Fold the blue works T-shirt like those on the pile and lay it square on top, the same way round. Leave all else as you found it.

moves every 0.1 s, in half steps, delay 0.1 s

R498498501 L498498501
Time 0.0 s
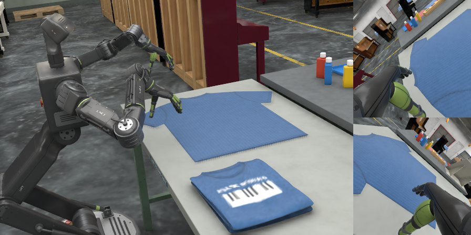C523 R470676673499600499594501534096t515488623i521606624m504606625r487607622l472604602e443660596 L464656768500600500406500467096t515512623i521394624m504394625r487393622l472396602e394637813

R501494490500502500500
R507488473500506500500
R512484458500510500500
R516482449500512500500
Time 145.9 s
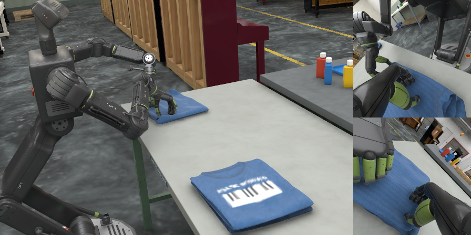C523 R465701733500600500585500553036t515521624i521572626m504572625r488573622l473575609e441676646 L444699768500600500508500600036t515479625i521427626m504428626r487427621l472425609e380629805

R500498496 L500496496
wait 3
Rt499501501
hold
R499500498
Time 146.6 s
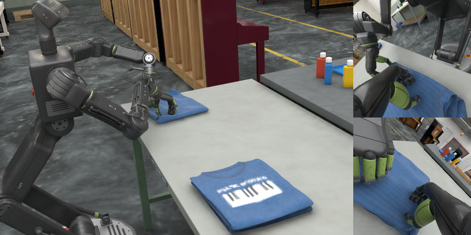C523 R465701732500600500585500553036t515521624i521572626m504572625r488573622l473575609e441676646 L444699768500600500508500600036t515479625i521427626m504428626r487427621l472425609e380629805

R499502498 L499500498
L499502498
hold
R501502497 L499500498
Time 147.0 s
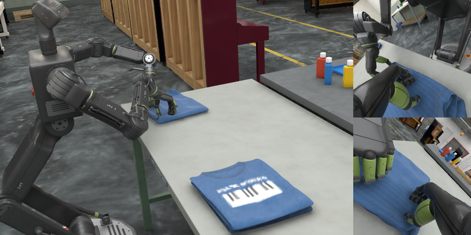C523 R465701732500600500585500553035t515522625i521572626m504572625r488573622l473575609e441676646 L444699768500600500508500600036t515479625i521427626m504428626r487427621l472425609e380630805

Rt500499499
L498500497
R498498497 L498500497
L499500498
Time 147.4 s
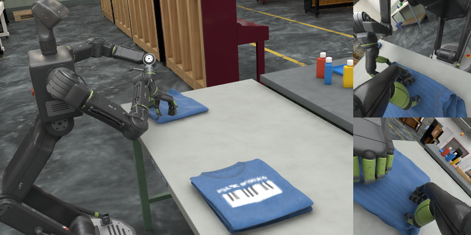C523 R465702732500600500585500553036t515521624i521572626m504572625r488573622l473575609e440676646 L444699768500600500508500600036t515479625i521427626m504428626r487427621l472425609e380630805

R499500498 L499500498
hold
hold
hold
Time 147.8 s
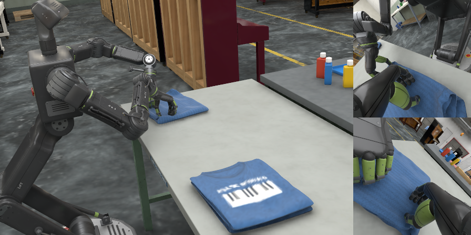C523 R465702732500600500585500553036t515521624i521572626m504572625r488573622l473575609e440676646 L444700768500600500508500600036t515479625i521427626m504428626r487427621l472425609e380630805

Rt500500501r500500499
R500498493 L498498492500498500500
R504500486501494502500 L497498483500494500500
R508500482501490502500 L496500474501490502500
R509500481500490500500i500500499r500500501 L494500471501488502500
R509500481500488500500 L494500471500486500500
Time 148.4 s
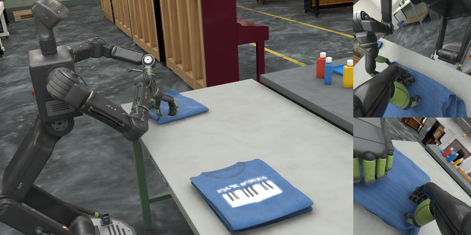C523 R466702731500600500583500556036t515521625i521572626m504572625r488573621l473575609e441676643 L444700765500600500504500600036t515479625i521428626m504428626r487427621l472425609e380630805

R509500481500486500500 L494500471499486498500
R509500481502486499500 L494502466500488500500m500499500
R510500478502486499500 L494500466500486500500
R512500477500486500500i500500501 L495498464500484500500
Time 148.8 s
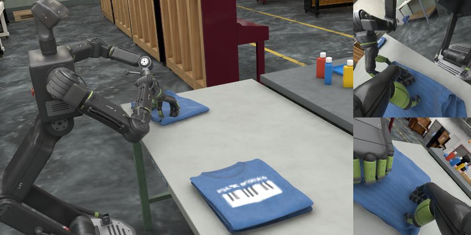C523 R469702727500600500577500564036t515521625i521572625m504572625r488573622l473575609e443676637 L443701759499600500494500600036t515479625i521428626m504428625r487427621l472425609e378630806

R513500478500484500500t499500499 L495498464500484500500
R513500478500484500500r500500499 L495500464500484500500
R510500478500484500500m500501500 L494500462500484500500t500499499
R510500478500482500500t499499500 L494498459502484499500
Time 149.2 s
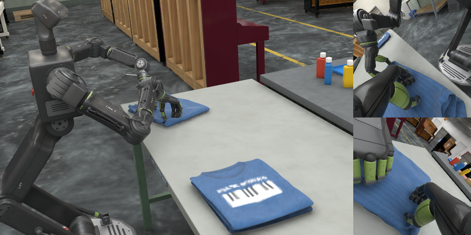C523 R471702722500600500569500573035t515522624i521572626m504572625r488573622l473575609e444675631 L442701751499600500481500598036t515479625i521428626m504428625r487427621l472425609e377630806

R513500478500482500500 L496498458502482499500
R515500477500482500500r500500501 L496500458499482498500
R513500478500482500500i499499500 L496500458499482498500
R512500481500482500500 L496500458500482500500i500500499
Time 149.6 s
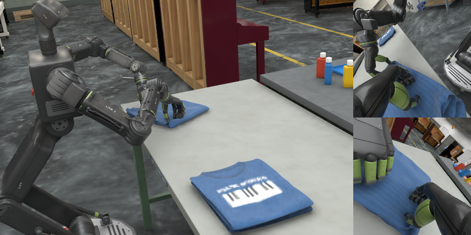C523 R474702718500600500558500581036t515522624i521573626m504573625r488573621l473575609e446673626 L441701742500600500468500595036t515478624i521428626m504428625r487427621l472425609e378629806

R514500480500482500500 L498500457500480500500
R514500480500480500500t499499501 L500500456500480500500
R514500480500480500500 L500498456500480500500
R513500483502480499500 L500500456500480500500t500498500m500501500r500505500l500505500
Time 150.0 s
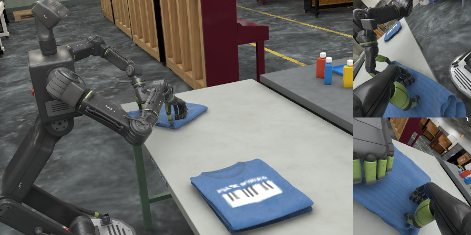C523 R477702714500600499546501589036t515521624i520572626m504573625r488573622l473575609e447671621 L441701734500600500454500589036t515479624i521428625m504428625r487427621l472425609e382627805

R513500483501480502500i501500499m499500500r500500499 L500500456500480500500t501493499i500502500m500502499
R511500487501484502500 L500500465500484500500
Ri501500500 Lm500501500r500502500l500502500
Lt500499500r500502500
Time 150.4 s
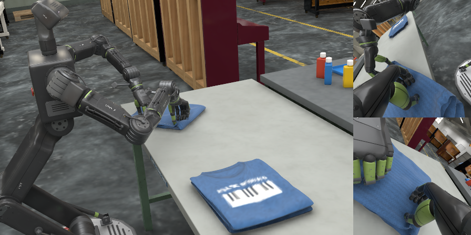C523 R480702711499600500532500595036t515521625i521572625m503573625r488572621l473575609e448668618 L441701725500600500442500582029t515474623i521429624m504430624r487432621l472430609e387626802

Rm501500500r500500501 L497498499t500501501l500501500
Lt500502501i500500501r500502500l500501500
Rt498499499
Lm500501500r500502500l500502500
Rt498498499 Lt500501500
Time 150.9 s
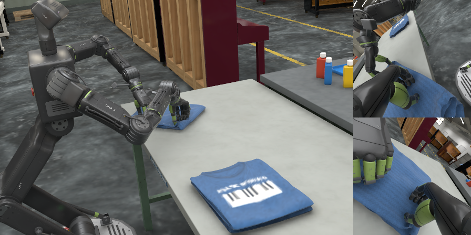C523 R480702711499600500532500595036t515521624i521572625m504573625r488572622l473575609e448668618 L441701725500600500442500581029t515474624i521430625m504430625r487434621l472432609e387626802

R499500498499498498500i499500500m500499501r500501500 L497500495500498500500l500502500
R503500494499490498500 L498500480498490501500
R507500489499482498500t499500500i500499500r500496500l500495500 L498500464498484501500
R510500485500480500500t500505500i500496500m500499499r500494500l500494500 L501500458500480500500
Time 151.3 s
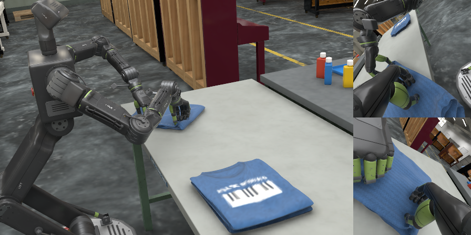C523 R481703710500600500527500596036t515521624i521572625m504572626r488573622l473574609e448668618 L441701722500600499438500578029t515475624i521430625m504431625r487435621l472434609e387627801

R511500487500480500500t501506500m500499499 L502500457500478500500
R510500489500480500500m500499499r500496500l500497500 L503500459500480500500
R510500489500480500500t500502500m500499500r500497500l500498500 L504500460500480500500
R510500489500480500500t499500500m500499500r500497500l500498500 L505500462500480500500
